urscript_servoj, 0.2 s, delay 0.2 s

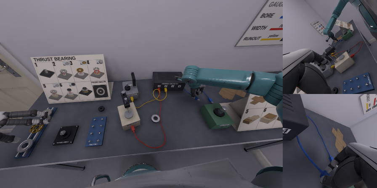R joints 85 55 -98 101 50 -104 112, 462 -411 79, -21 -13 -97, 36 -93 5, 3, tips 15 34 124, 16 58 125, 6 45 62. L joints -2 47 41 122 112 -98 -45, 311 338 218, 12 -32 -94, -32 88 -34, 96, tips 15 12 123, 21 -106 124, 4 -106 125. Torso joints 335. Base. Camera 136 -12 538, 65 -10 -75, -16 -99 0
servoj([1.4871, 0.9630, -1.7064, 1.7614, 0.8801, -1.8180, 1.9569]) # right
rq_move(248) # right
set_thumb([0.015, 0.034, 0.124]) # right
set_index([0.016, 0.058, 0.125]) # right
set_middle([0.006, 0.045, 0.062]) # right
servoj([-0.0411, 0.8208, 0.7161, 2.1237, 1.9550, -1.7183, -0.7899]) # left
rq_move(0) # left
set_thumb([0.015, 0.012, 0.123]) # left
set_index([0.021, -0.106, 0.124]) # left
set_middle([0.004, -0.106, 0.125]) # left
set_torso([0.335])
set_base([0.000, 0.000, 0.0000])

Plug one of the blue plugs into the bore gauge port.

servoj([1.4978, 1.0533, -1.7387, 1.9932, 0.7566, -1.7423, 1.8110]) # right
rq_move(255) # right
set_thumb([0.018, 0.062, 0.112]) # right
set_index([0.021, 0.032, 0.112]) # right
servoj([-0.0411, 0.8211, 0.7169, 2.1247, 1.9551, -1.7185, -0.7894]) # left
